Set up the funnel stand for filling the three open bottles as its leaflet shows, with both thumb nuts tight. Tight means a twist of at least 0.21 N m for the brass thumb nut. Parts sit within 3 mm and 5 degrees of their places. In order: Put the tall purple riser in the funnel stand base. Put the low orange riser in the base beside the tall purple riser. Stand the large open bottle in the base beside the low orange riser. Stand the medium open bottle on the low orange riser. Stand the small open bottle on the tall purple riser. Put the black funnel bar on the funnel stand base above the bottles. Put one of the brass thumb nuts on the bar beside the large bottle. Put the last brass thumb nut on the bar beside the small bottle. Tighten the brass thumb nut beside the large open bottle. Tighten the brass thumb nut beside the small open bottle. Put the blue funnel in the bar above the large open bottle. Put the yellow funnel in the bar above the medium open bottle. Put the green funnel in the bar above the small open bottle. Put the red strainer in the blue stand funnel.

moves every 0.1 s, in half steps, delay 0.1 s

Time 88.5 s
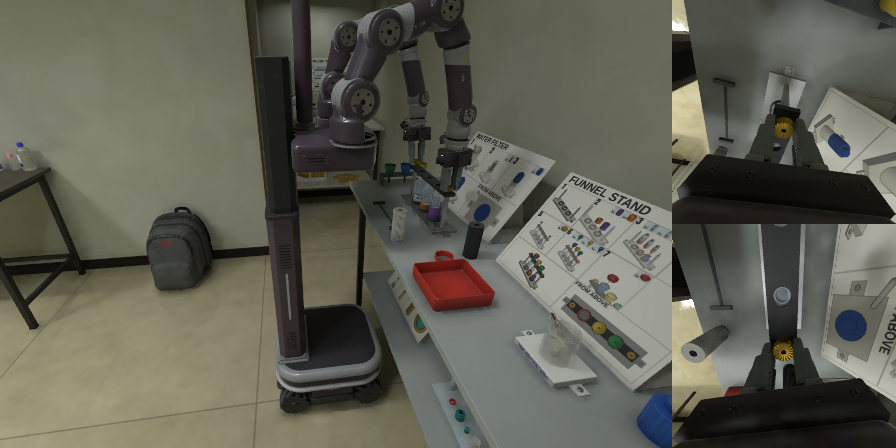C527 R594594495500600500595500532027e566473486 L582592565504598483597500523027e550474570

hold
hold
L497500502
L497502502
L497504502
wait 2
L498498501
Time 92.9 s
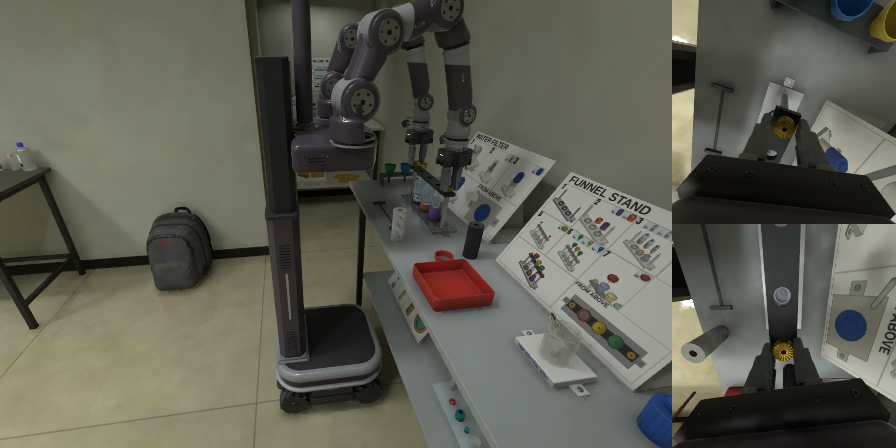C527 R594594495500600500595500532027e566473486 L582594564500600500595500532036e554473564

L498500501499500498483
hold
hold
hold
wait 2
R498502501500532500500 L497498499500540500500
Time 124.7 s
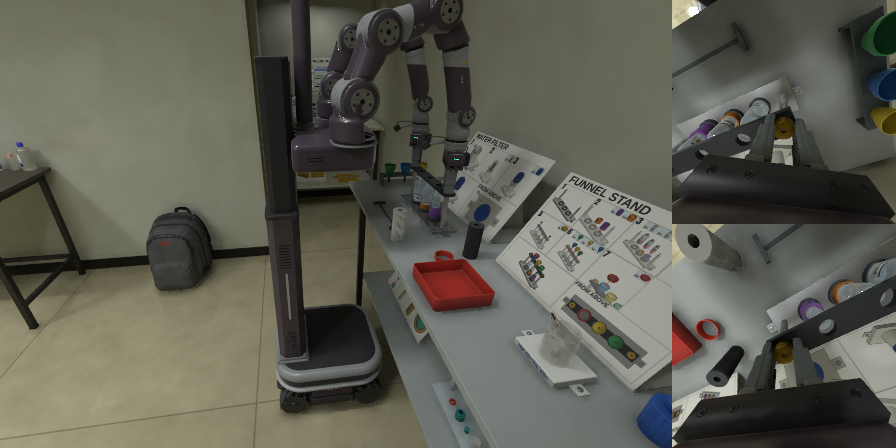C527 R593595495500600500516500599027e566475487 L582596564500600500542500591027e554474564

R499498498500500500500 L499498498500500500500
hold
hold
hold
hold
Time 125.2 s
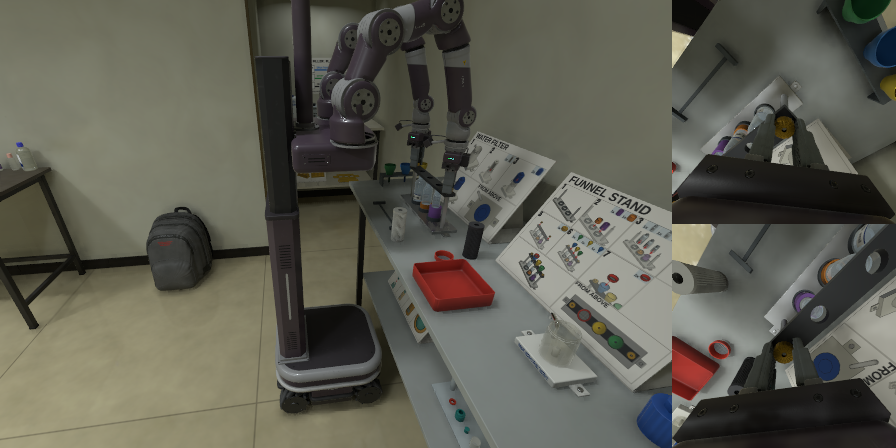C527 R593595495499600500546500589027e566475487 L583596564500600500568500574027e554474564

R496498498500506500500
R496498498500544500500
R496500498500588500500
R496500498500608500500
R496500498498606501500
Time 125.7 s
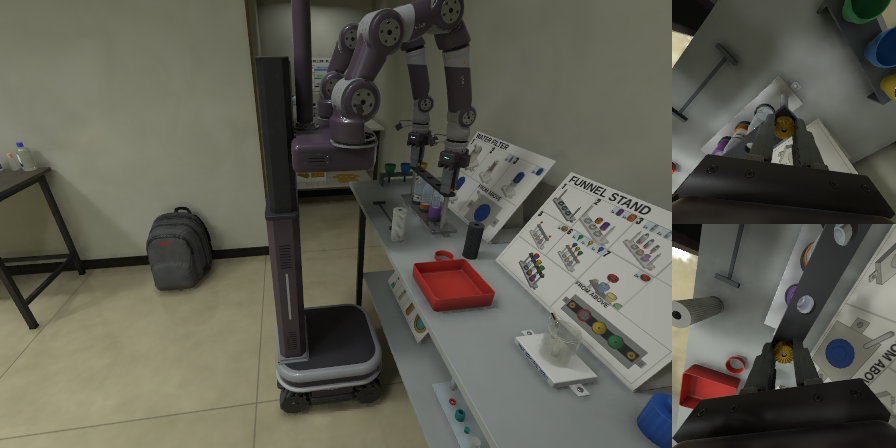C527 R594596495500600501578500562028e566475486 L583596564500600499568500574027e554474564

R496500498498580501500
R496500498498552501500
R497500499498540501500
R496500500500538500500
R496500500500538500500
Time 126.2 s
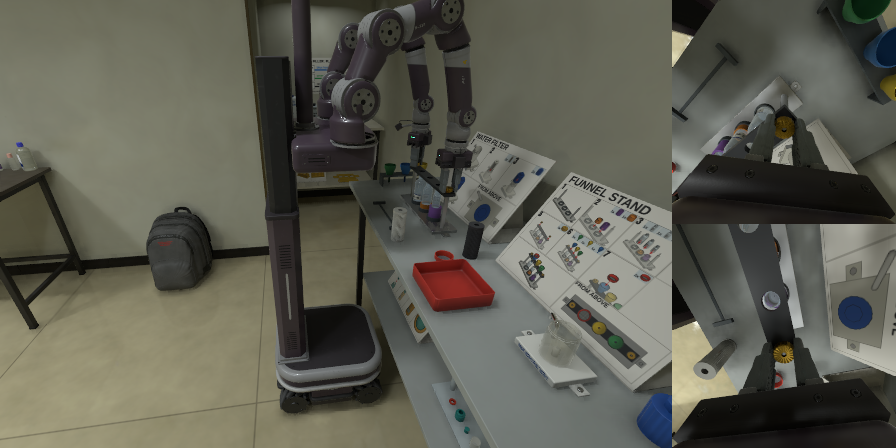C527 R594596495499600500599501510028e566475487 L583596564500600499568500574027e554474564

R496500498500538500500
R496498498500538500500
R495498498500538500500
R496498500501536502500
R496498500499536503500
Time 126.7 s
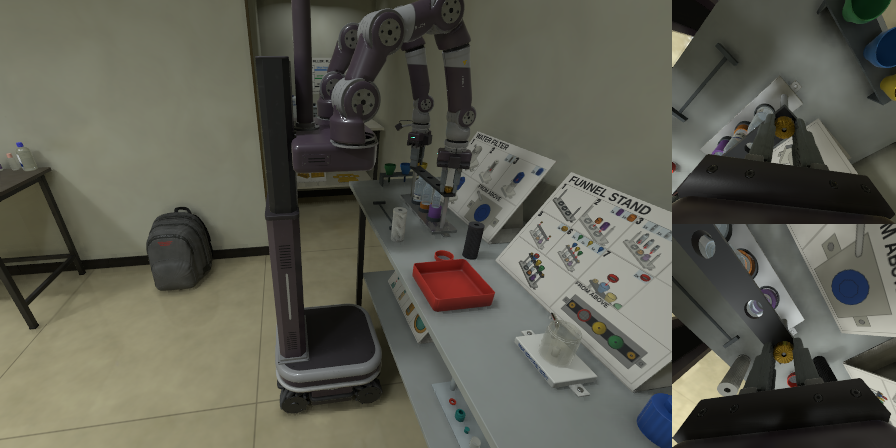C527 R594596495500600500596500472027e566475487 L583596564500600500568500574027e554474564

R496498498498538501500
R496498498500538500500
R496498500500538500500
R496498500500538500500
R496498500500538500500
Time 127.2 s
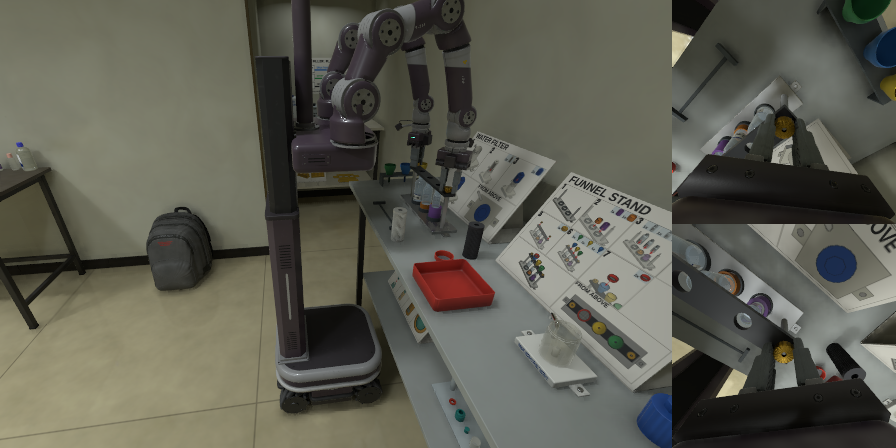C527 R594596495499600500583501445028e566475487 L583596564500600500568500574027e554474564

R496498500500536500500
R496498500500536500500
R496498500500534500500
R496498500499522503500
hold
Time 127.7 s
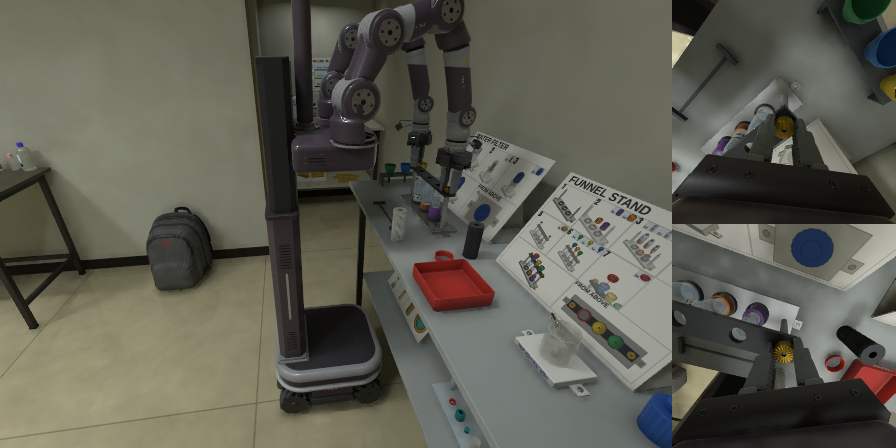C527 R594596495500600500559500419027e566474487 L583596564500600500568500574027e554474564

R496498500500502500500
hold
hold
R496498500500502500515
R496498500500502500511
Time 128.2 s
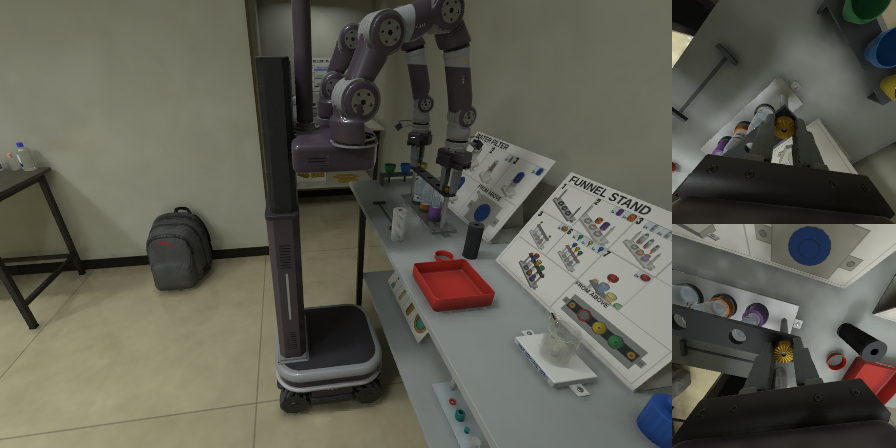C527 R594596495499600500558500418028e566475487 L583596564500600500567500574027e554474564

R498498501500500500500
hold
R500500500500492500500
R499500498500454500500
R499500498502412499500
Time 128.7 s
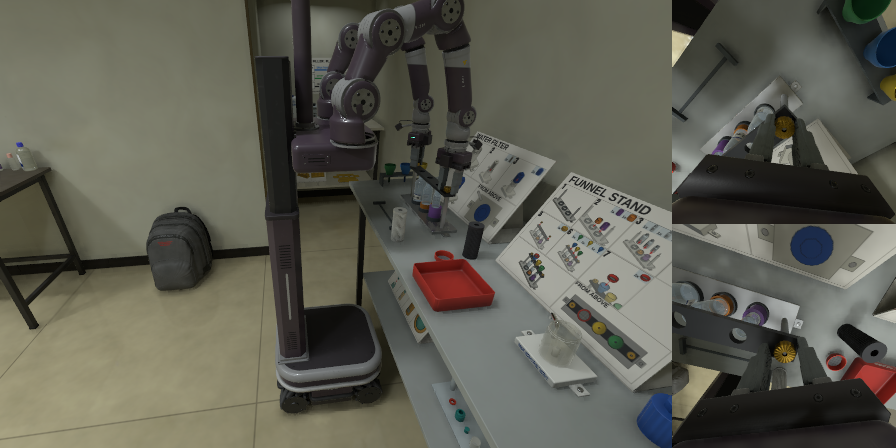C527 R594596495499600500559500419038e567475487 L583596564500600500567500574027e554474564

R497498499502392499500
R497498499500390500500
R497498499500390500500
R498498501503398501500
R498498501501438502500
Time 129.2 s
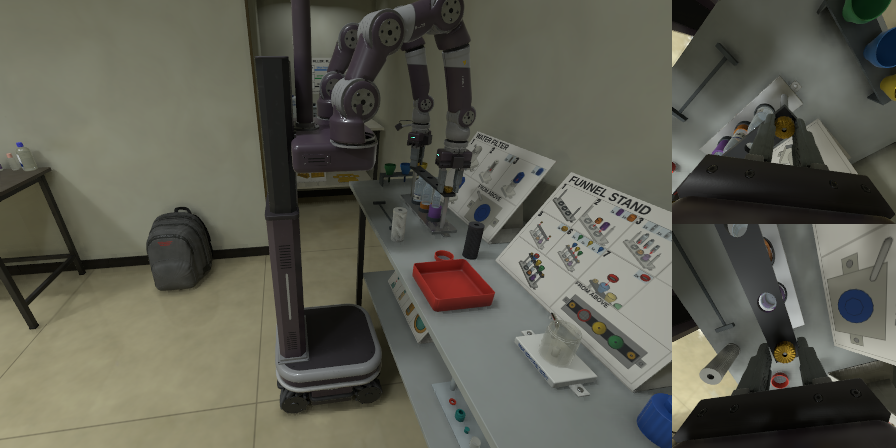C527 R593596495499600500599501511038e566475487 L583596564500600500567500574027e554474564

R497500499500478500500
hold
R499498498500500500462
hold
hold
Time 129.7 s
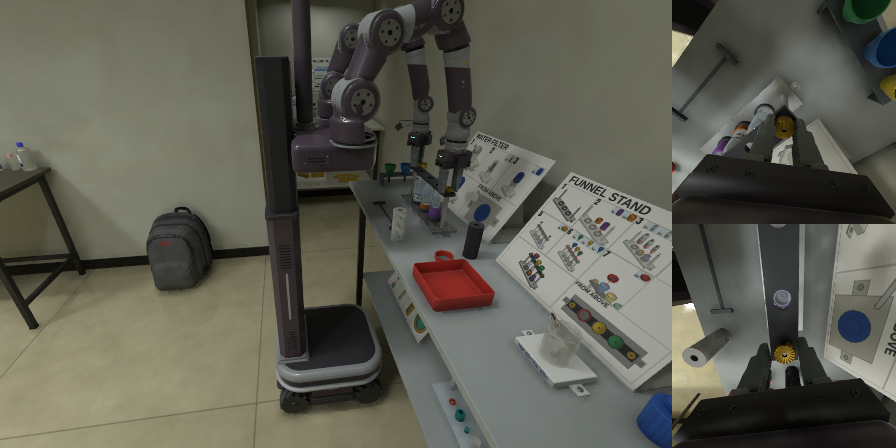C527 R594596495499600500596501530028e567475487 L583596564500600500567500574027e554474564

hold
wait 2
R496498500500524500500
R496498500500548500500
R496500498500556500500
R497498499500498500500
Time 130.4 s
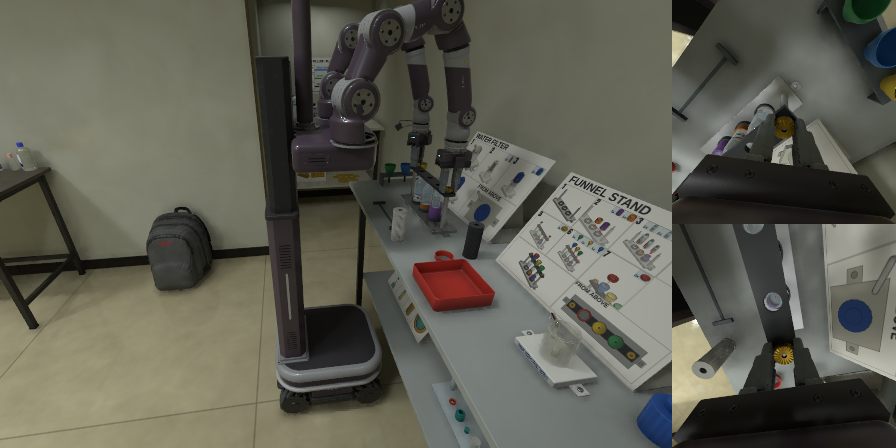C527 R594596496499600500600501508028e566475487 L583596564500600499567500574027e554474564

hold
hold
hold
hold
L497498499500524500500
L497498499500546500500
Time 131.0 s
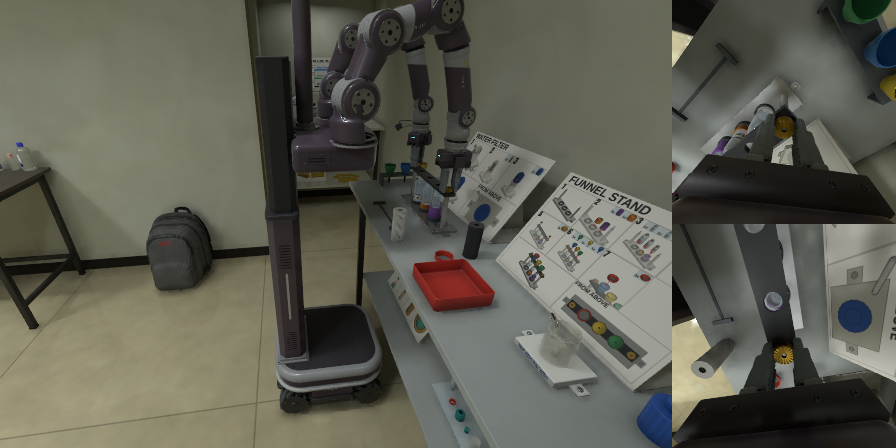C527 R594596496500600500599500514027e566475487 L583596564500600500569500573027e554474564

L497498499500500500500
hold
hold
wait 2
R497498499500500500516 L497498499500500500516
hold
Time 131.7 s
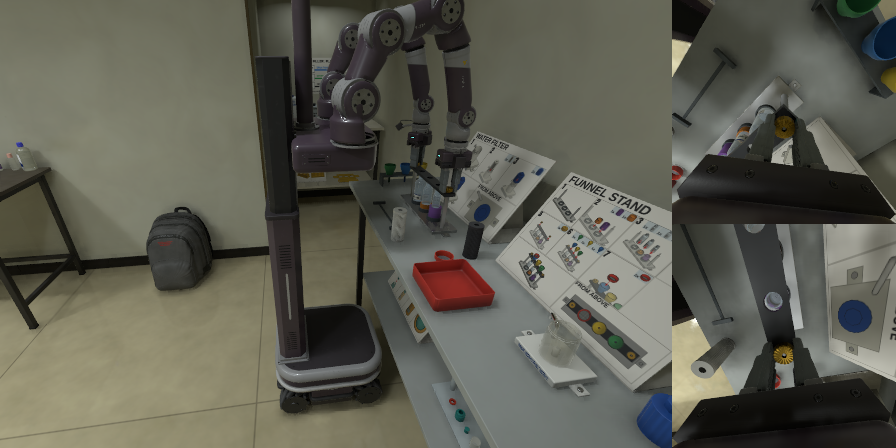C527 R594596496500600500599500514027e566475487 L583596564500600500572500569027e554474564

hold
hold
hold
R499484498 L500488500
R498460497 L500470500
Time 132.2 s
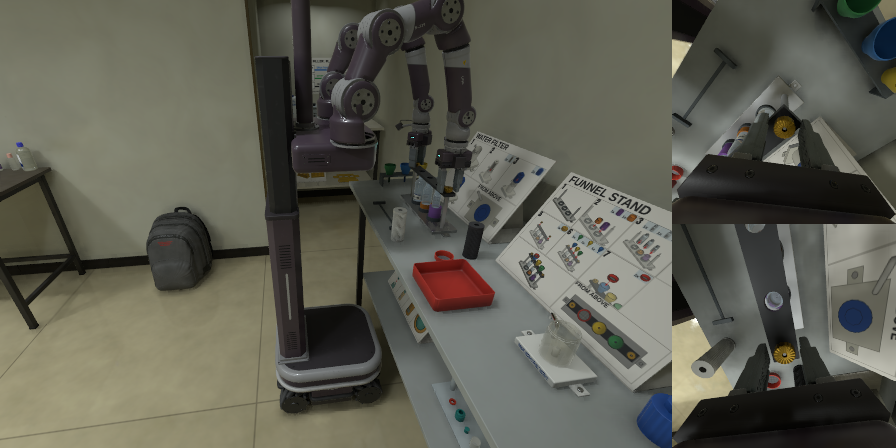C527 R594596496499600500599501514043e566475487 L583596564500600500572500569043e554474564

R494452481 L495460512502496499500
R487460457499498498509 L494460531502490499506
R481480430500496500500 L497474555500484500500
R477504407500494500515 L499492579500478500515
R472524398498494501500 L501506596500474500500
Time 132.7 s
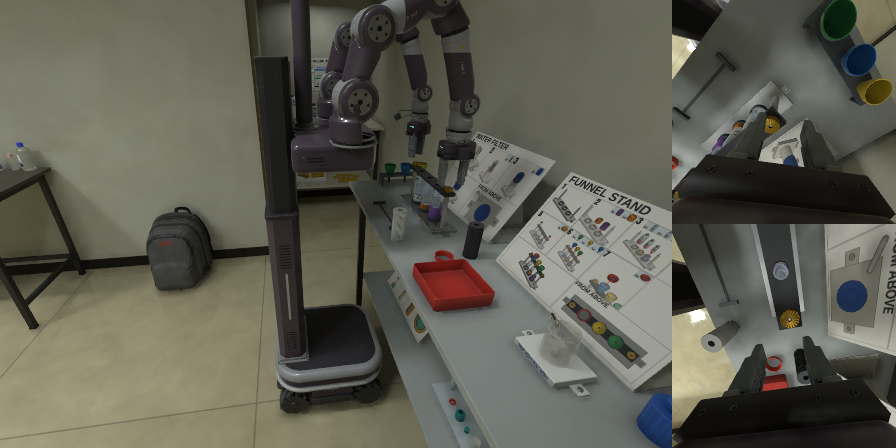C527 R591587487500600501599500516052e561467480 L582587571501600500567500574049e549469568

R471534399498494501511 L499514604501474502513
R470544402497494499500 L498520602503474501500
R474552405497494499500 L497530596503472501500
R476560413 L497538584502474499500
R477566423497496499500 L498540570502480499500
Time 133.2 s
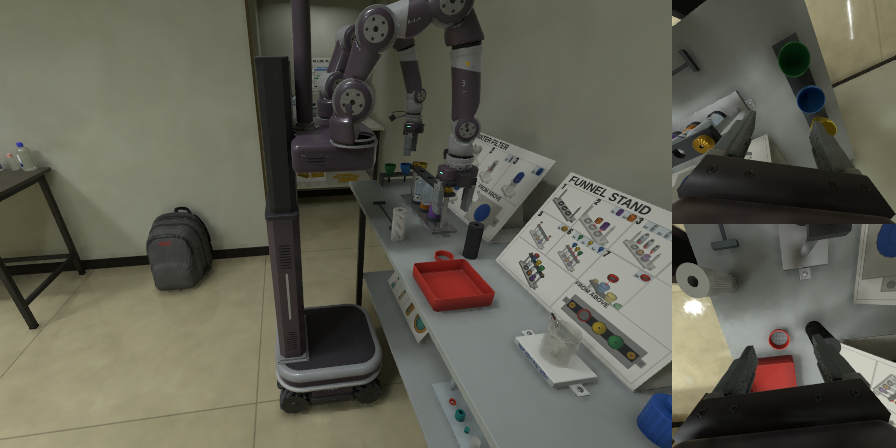C527 R585597460500600501598500522077e565473462 L582592597500600499547501588076e551474585

R481572446 L498536549503486501500
R487576473 L500528528503492501500
R494566490e520562486 L499518514e507512508
R501548497e511548496 Le505506504
R500526500e506528499 Le504502502
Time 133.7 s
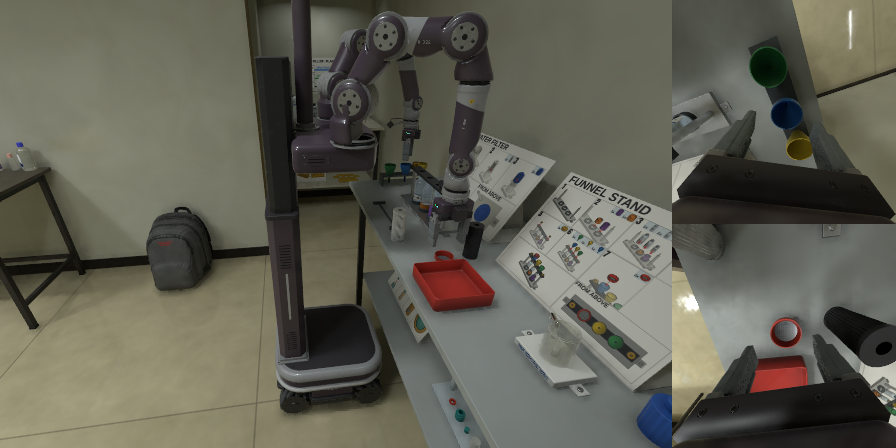C527 R581616448500600500597500523077e572490451 L583601609500600500536500593076e554482593

hold
hold
L500500500502498499500
L500502500501492497500
L501506502499486498500
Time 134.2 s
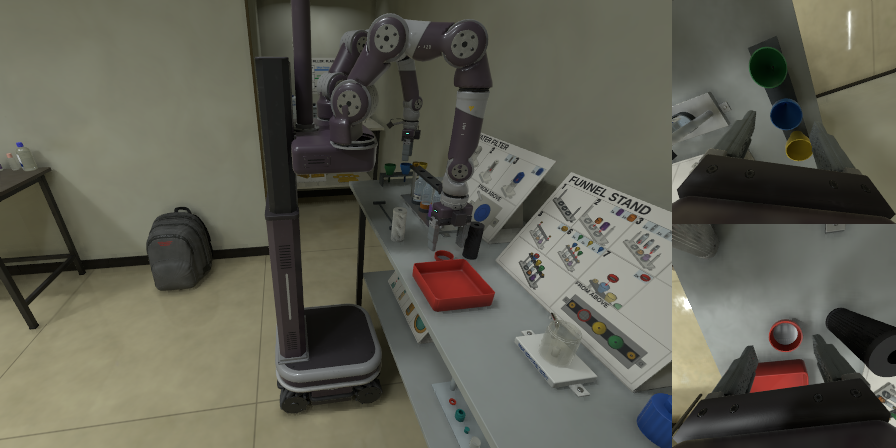C527 R582619448500600500597500523077e572493451 L583601609500600501535499594076e554482593

L500510504500476500500
L499512503500470500500
L497514502500468500500
R498504501 L498516504500470500500
R499522503 L499522503500478500500
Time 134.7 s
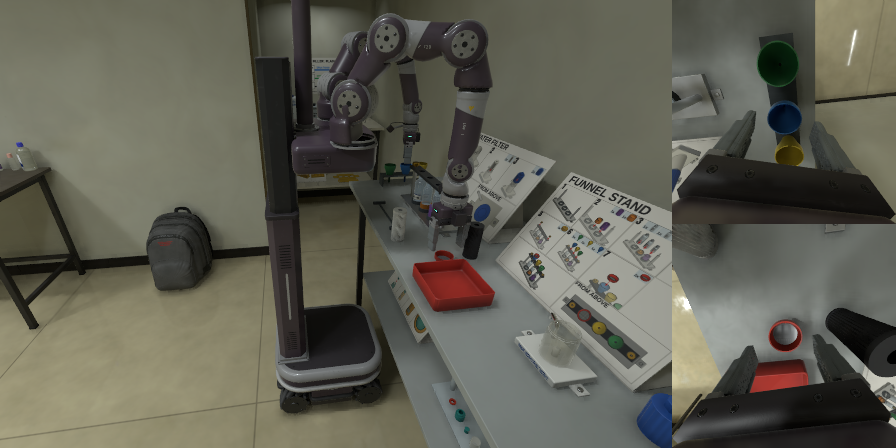C527 R582620448500600500597500523077e572493451 L583605610500600500511500599076e556484594

R501538506500498500500 L499528503500486500500
R501540506 L498528501
R501530502 L497524499
R497514499 L496512498
hold
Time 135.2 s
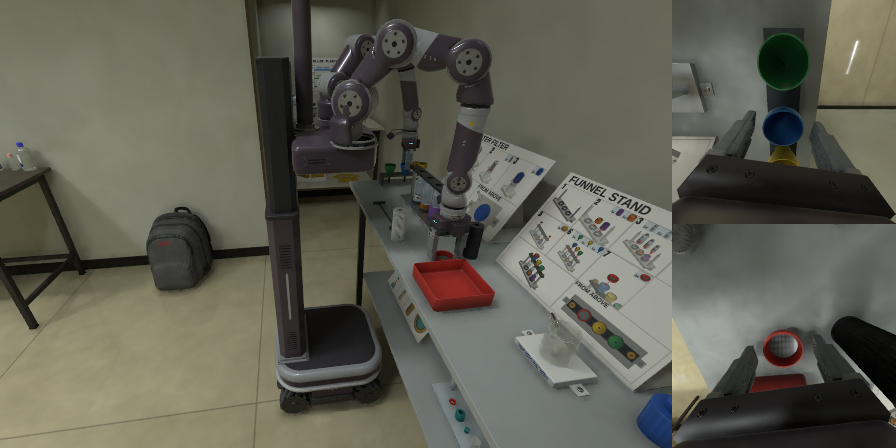C527 R582628449500600500597500524077e576501451 L583612610500600500502500600076e558490596

R497498499
R497498499500500500484 L498498501499500498484
Re507500496 L498500501
R500500500e510500497 L498502501e499504498
Re511502499
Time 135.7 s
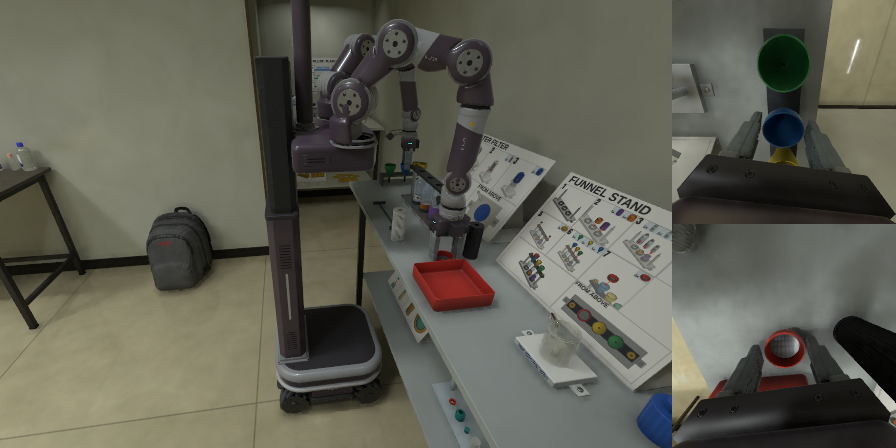C527 R582628449500600500597500524061e576501451 L583612610501600500502500600060e558490597

hold
R497498499
hold
R497498499500500500483 L498498501500500500483
hold
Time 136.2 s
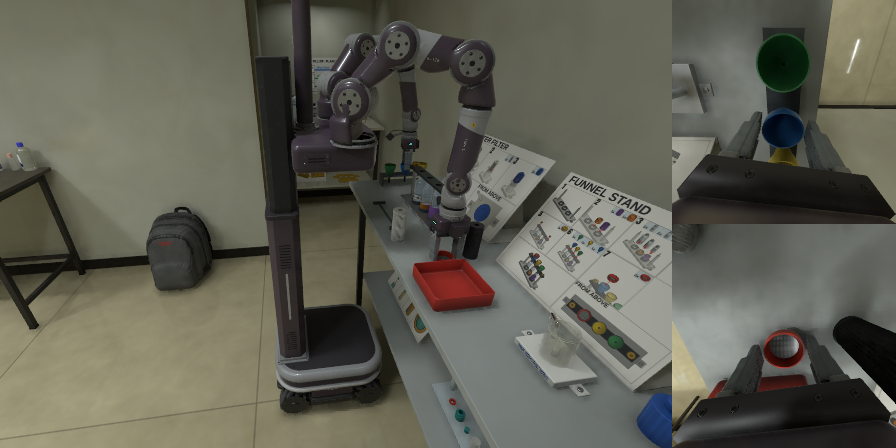C527 R582629449500600500597500524061e578502450 L583612610501600500502500600060e558491597

hold
hold
hold
R498498501500500500490 L497498499502500499490
hold
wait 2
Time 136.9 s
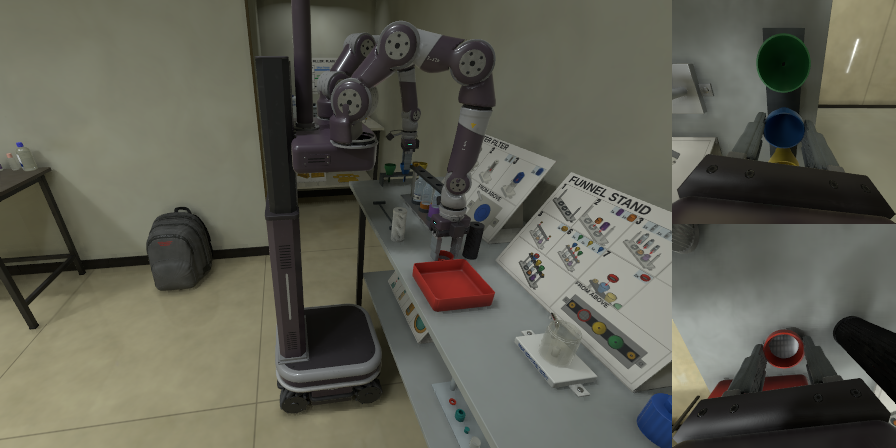C527 R582629449500600500597500524052e578502450 L583612610501600500502500600050e558491596

R498474504 L498476501
R497448511 L500450500499500503500
R494428531e466434538 L501424497
R494420554502500499500e452428557 L499406489
R491418569 L498404471500500500500
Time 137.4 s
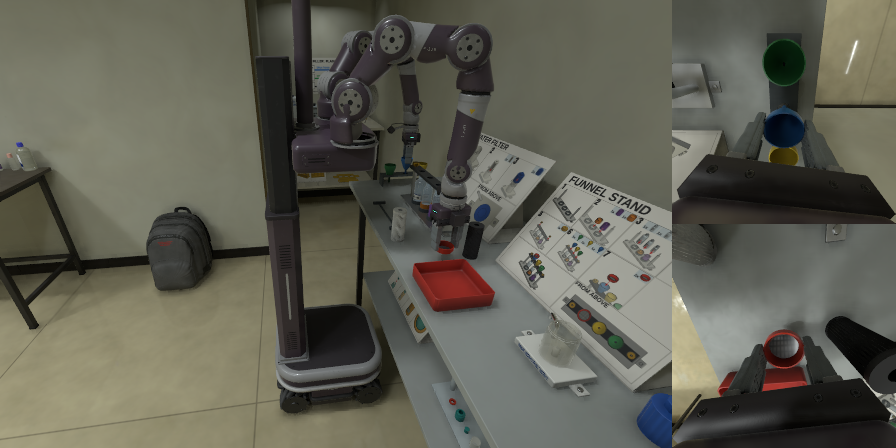C527 R582619452500600500597500524052e574492454 L583603610500600500502500600050e555483594

R493420577 L495412450
R496424578501500502500e454434565 L498424432
R496424578 L502434423
R493430585 L503442416
R488438592 L502448409
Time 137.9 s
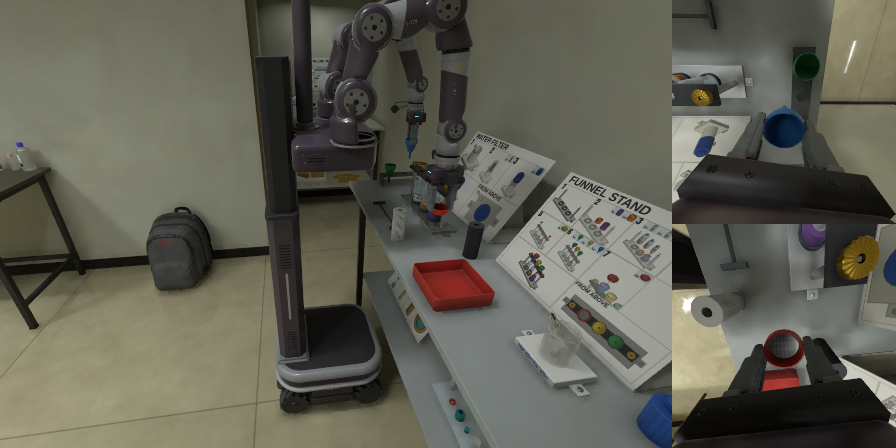C527 R580598472501600499597499524052e561473472 L583580596500600501502499600050e545466581

R487450588 L502458402
R491462578 L502468398
R495484556 L503474400
R496504534 L503478400
R497508515 L501488401
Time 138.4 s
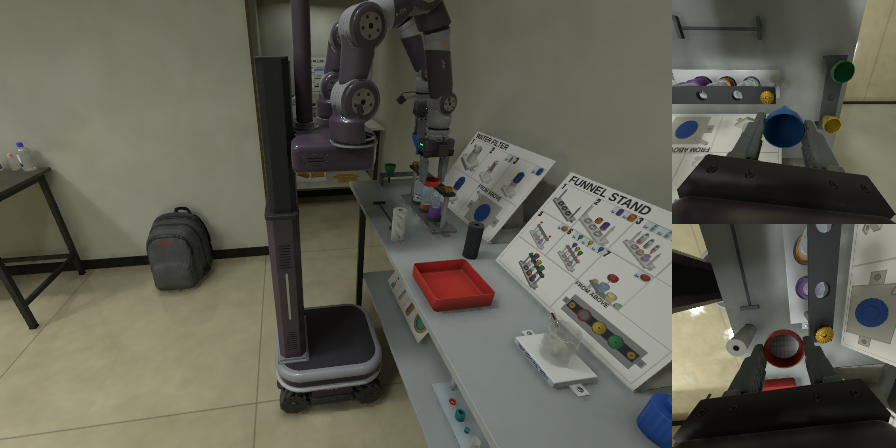C527 R578586493501600499597500524052e552465484 L584570571500600502502498600050e540459566

L500500403
L498518423
L498532448
L499536473
L498530492
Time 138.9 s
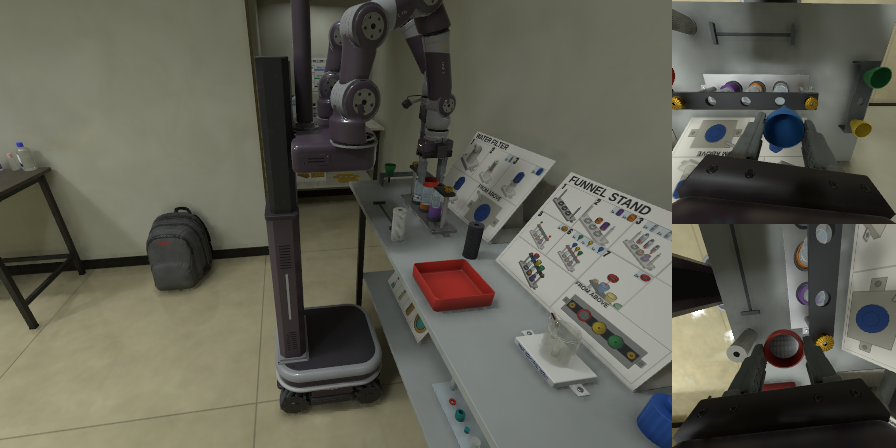C527 R578588495500600500597500524052e553466485 L585572549500600501502499600050e542461556

L497516499
L497504499
hold
hold
L498500501
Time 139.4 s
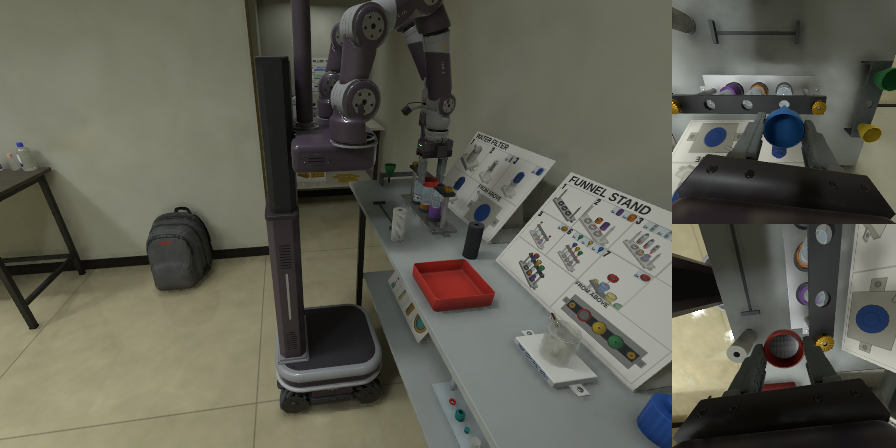C527 R578588495500600500597500524052e553466485 L585576548500600500502500600050e544463555

R498500501 L499502503
L502506503
L500508504
L498508504
L497508499
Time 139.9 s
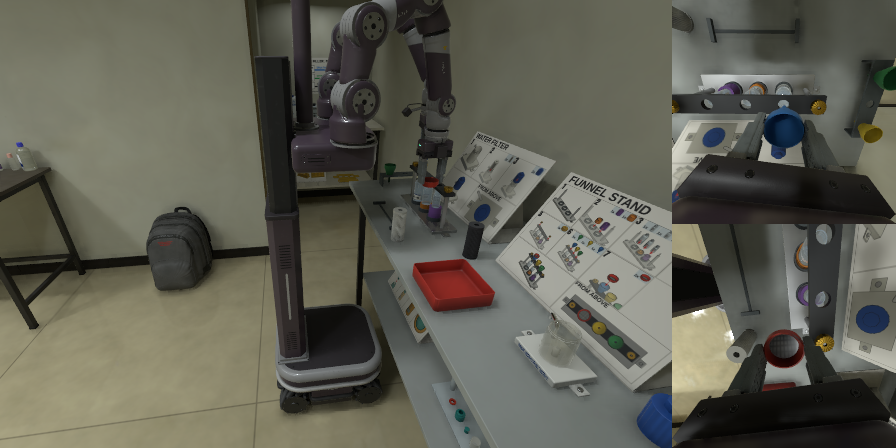C527 R578588495500600500597500524052e553466485 L586578548500600500502500600050e545464556

L497510499
L497508499
L498506501
L498508501
L497510499
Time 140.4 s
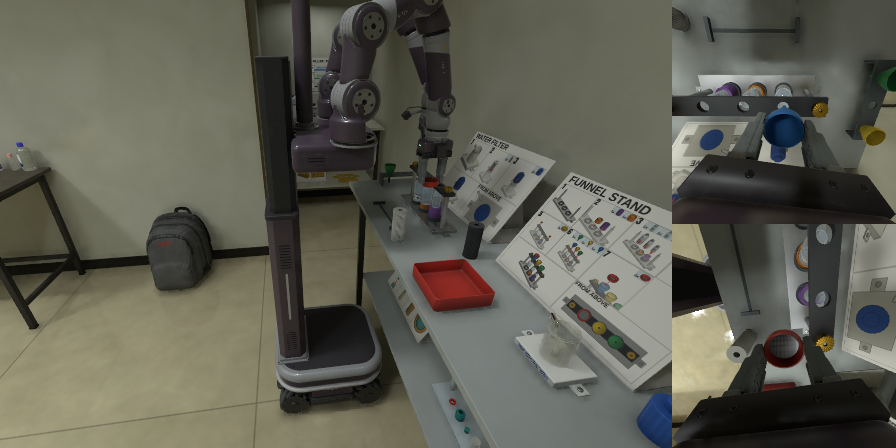C527 R578588495500600500597500524052e553466485 L585580549500600500502500600050e547465555

L497510499
L497510499
L497510499
L497510499
L496510500
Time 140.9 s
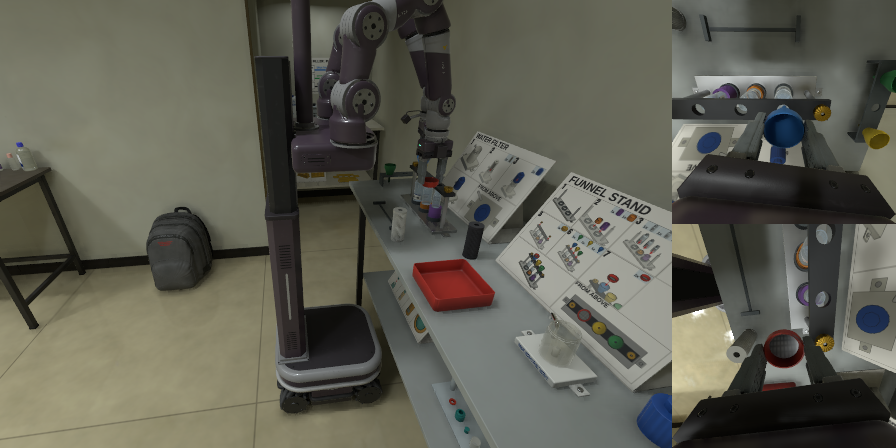C527 R578588495500600500597500524052e553466485 L585584548500600500502500600050e549467555

L497510502
L497510502
L498508501
L498508501
L500510500
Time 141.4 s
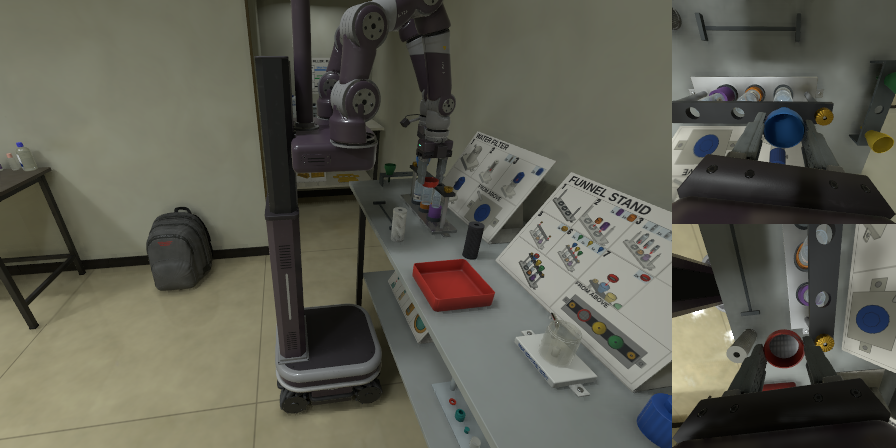C527 R578588495500600500597500524052e553466485 L585587549500600500502500600050e550469555

L498512501
L498514504
L498512504
hold
hold
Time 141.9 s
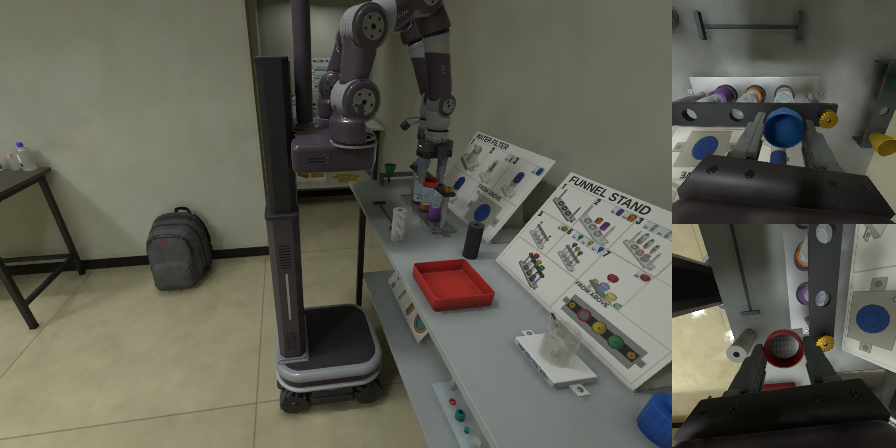C527 R578588495500600500597500524052e553466485 L585589548500600500502500600050e552471555

hold
L498498501500500500500
hold
hold
hold
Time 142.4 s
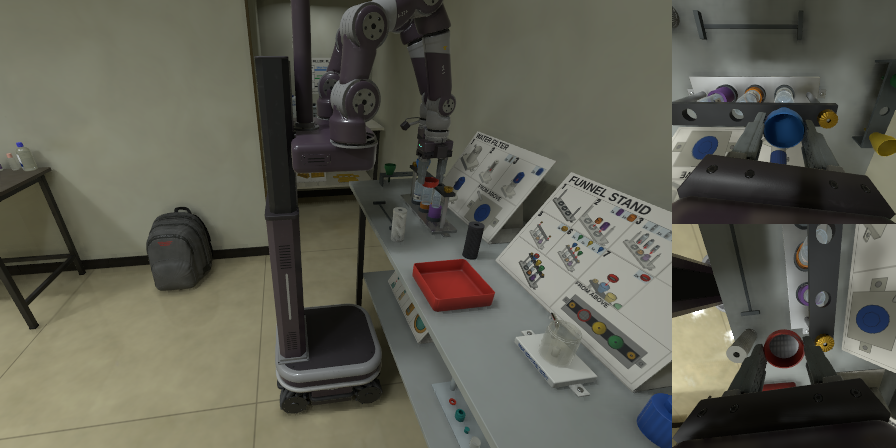C527 R578588495500600500597500524052e553466485 L585589548500600499502501600050e552471555

L497498502500500500517
hold
hold
hold
L499492498
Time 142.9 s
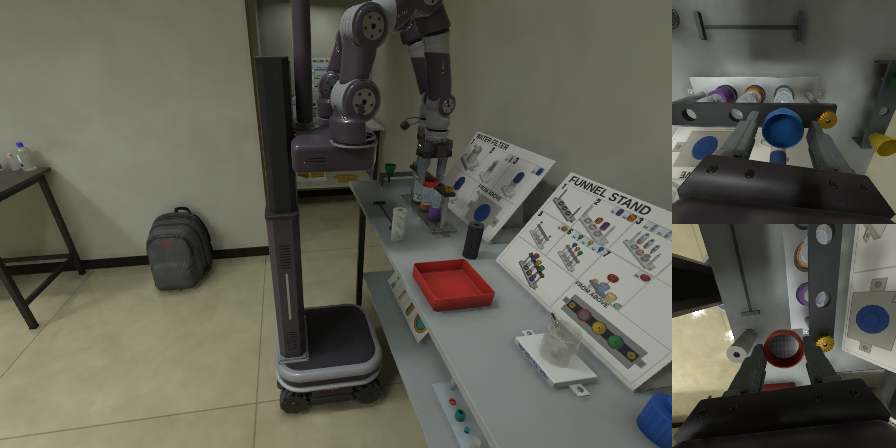C527 R578588495500600500597500524052e553466485 L585589549500600499502501600067e552471555

L498472501502500499500
R498494508 L500456509
R502484531 L503452526
R506476556 L509462548
R511472581 L516478573
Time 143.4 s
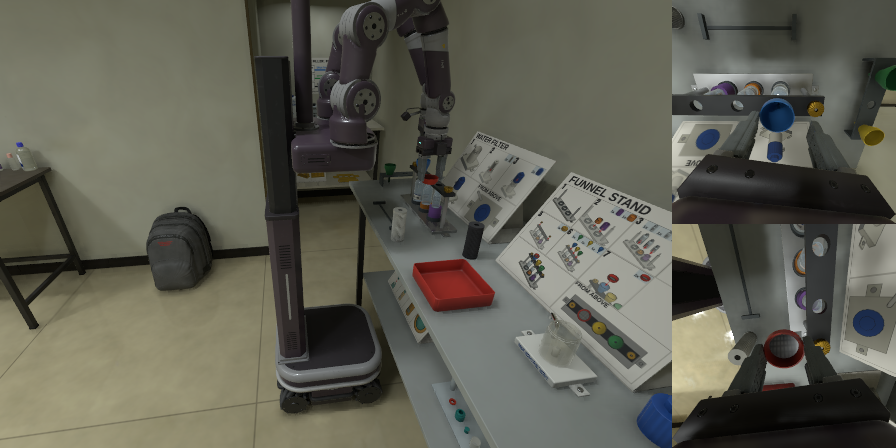C527 R579586499501600500597499524052e552465487 L586580552501600500502500600067e548466557

R512470599 L522496591500500500505
R514468609 L524510599
R515470611 L522520600
R514472609 L518524598
R512476603 L519528595503500501507
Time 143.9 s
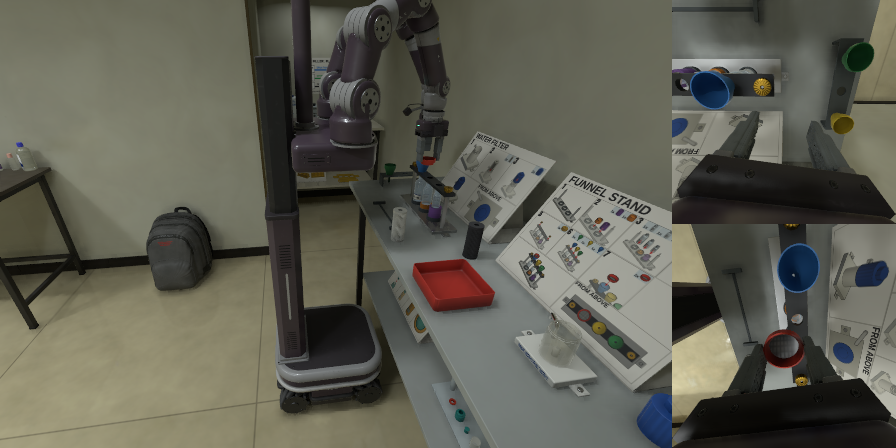C527 R583578527500600499597500524052e550465498 L592582577500600499502501600067e550468570

R510486595 L524532592
R510498579 L526536586
R506510552 L525542585
R501514527 L521544582
L516542573
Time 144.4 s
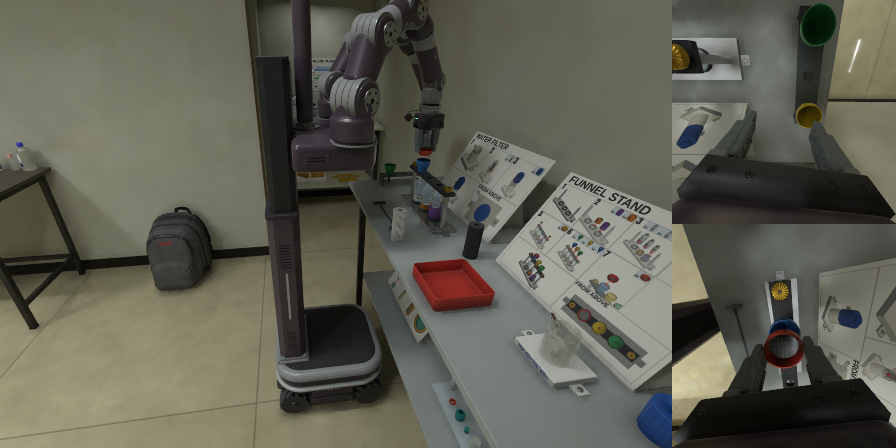C527 R585577548500600500597500524052e551471510 L599592602499600499502501600074e558478585

R497500499 L511538556503500498505
L507532533
L503522514
L500510504501500497497
R499498498
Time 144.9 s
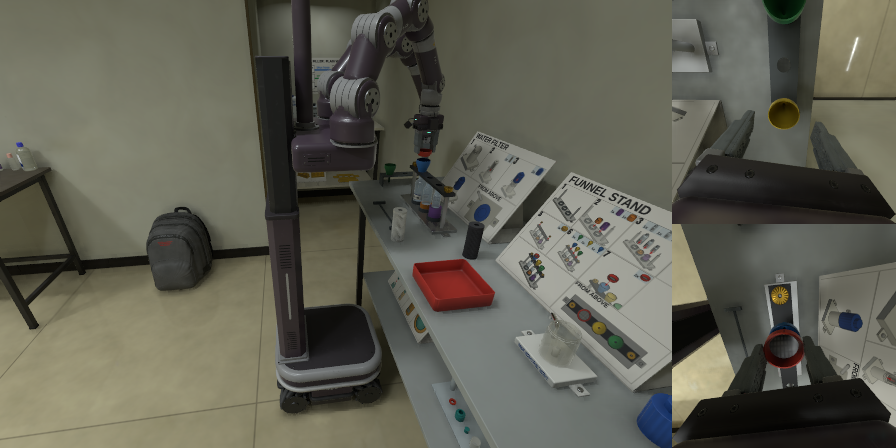C527 R585578548500600500597500524052e551472511 L601601613500600500502500600079e562489593

hold
hold
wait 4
R498498497 L500498496
hold
R498498497
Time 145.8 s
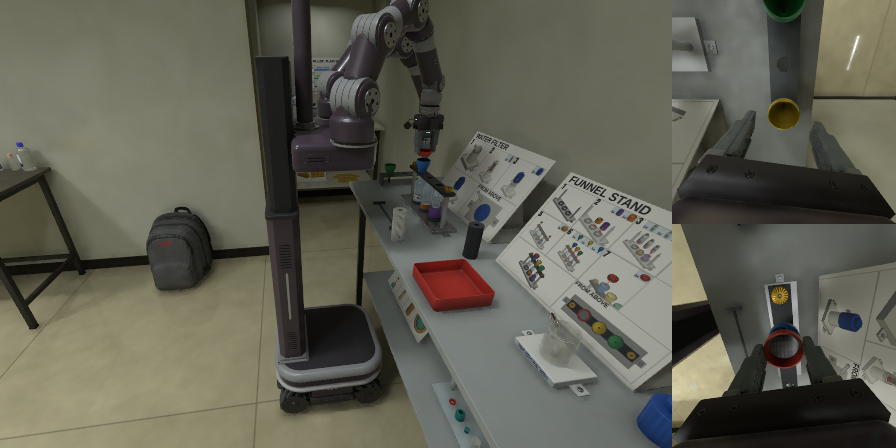C527 R585578548500600500597500524052e551472511 L601601613500600500502500600076e562489594

hold
hold
L497514499
L496530500
L498540501
L501538502
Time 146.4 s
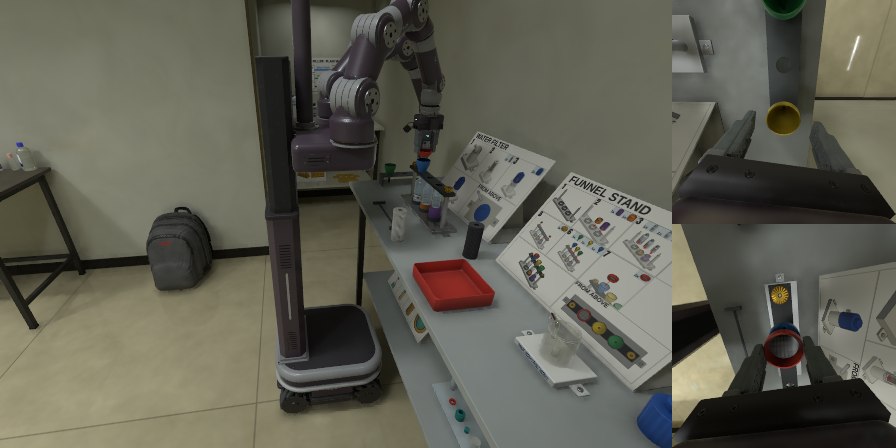C527 R585578548500600500597500524052e551472511 L601604613500600500502500600076e563492594

L500530500
L499520498
hold
L498500497
L499498498
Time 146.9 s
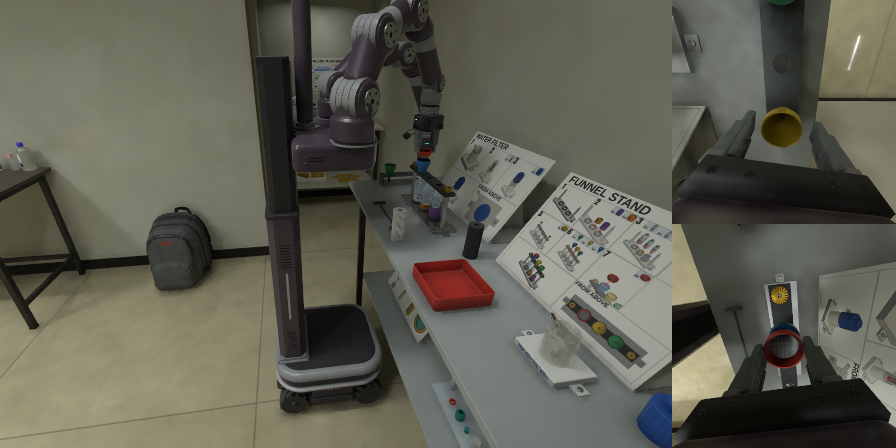C527 R585578548500600500597500524052e551472511 L601612614500600500502500600076e565498595

L499498498500500500484
L499498498
hold
hold
L498498497500500500483
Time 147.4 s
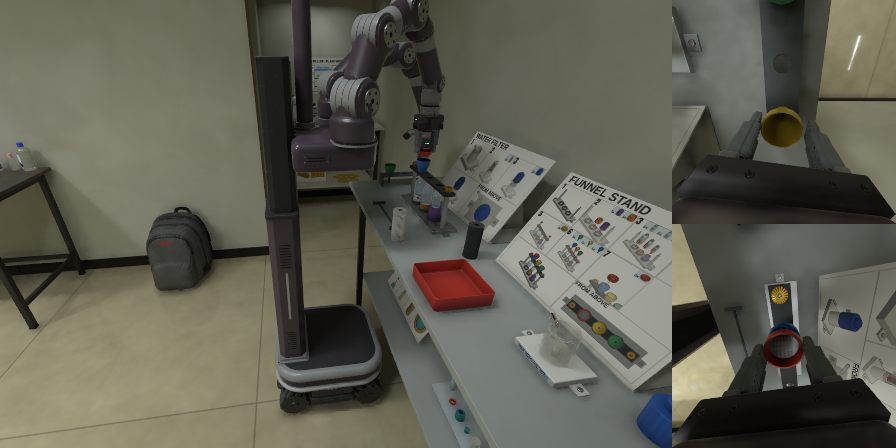C527 R585578548500600500597500524052e551472511 L601612614500600500502500600060e565498596

hold
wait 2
L497498499500500500491
hold
hold
R511494480 L498476497
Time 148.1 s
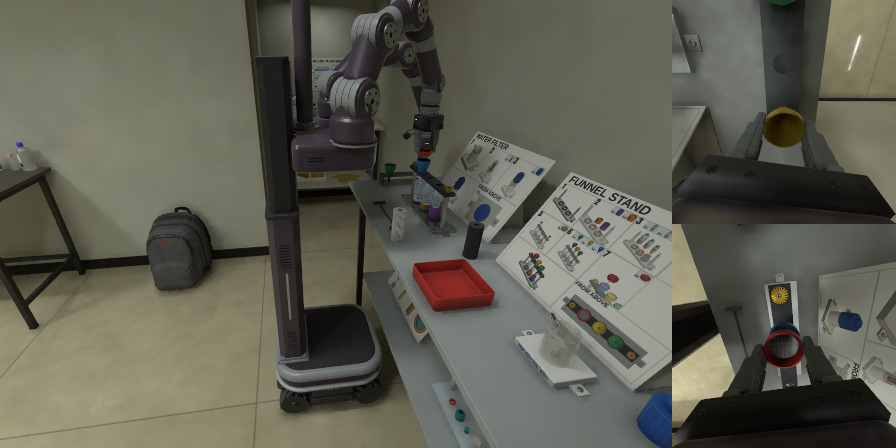C527 R585578548500600500597500524052e551472511 L601612614500600499502501600050e565498596

R528492461 L497448495503500501500
R546490439 L497426490
R561490424 L497414483500504500500
R569492419 L494410464498510501500
R570494421 L491416443499516503500
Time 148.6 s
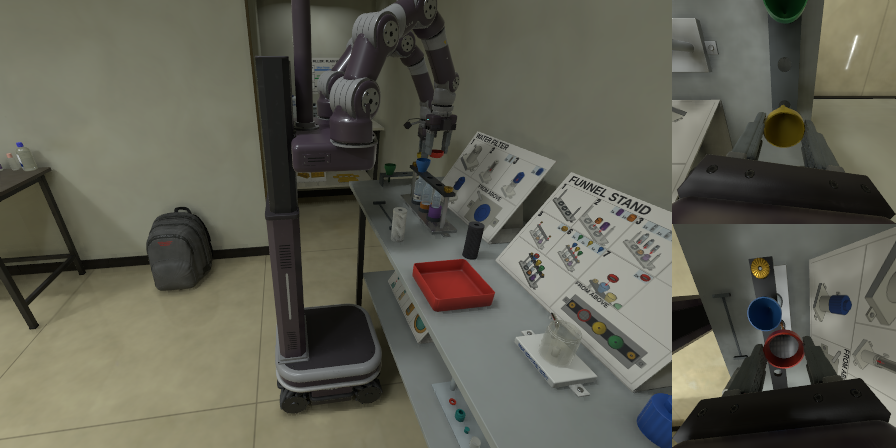C527 R595576537500600501597500524052e556471504 L601598612501600501503499600050e561486592

R568496420 L491426427501522502500
R565498420 L489434416498526501500
R565498420 L486440409498526501500
R566500421 L483444404498526501500
R562508426 L480448403498528501500
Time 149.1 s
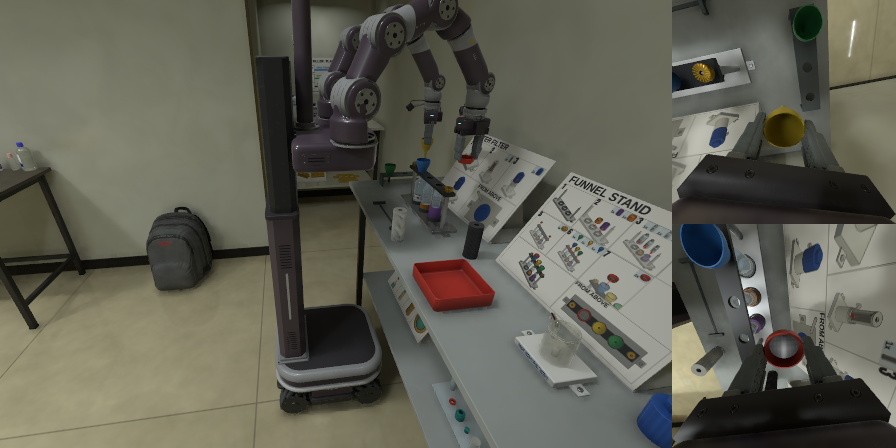C527 R614576516500600501597500524052e566473494 L599579593501600501523499597050e553470579

R554516437 L480450403498530501500
R536518459 L483456404498530501500
R518518478 L482462402498530501500
R504512491 L482466400498530501500
L485472396498530501500
